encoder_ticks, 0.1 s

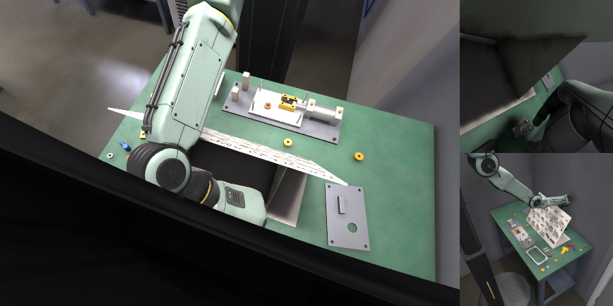R joints -1 35 39 40 -76 -130, 675 132 893, 34 9 -94, -39 92 -5, 16, tips 20 31 149, 20 81 150, 8 53 90, -13 48 80. Torso joints 845. Base. Camera 725 136 1405, -37 -14 -92, -33 94 -1
2041,2448,2496,2505,1187,563,16,20,31,149,20,81,150,8,53,90,-13,48,80,845,0,0,2048

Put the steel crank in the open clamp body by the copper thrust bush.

2028,2446,2502,2503,1194,590,16,20,32,149,20,80,150,8,52,89,-13,48,80,845,0,0,2048
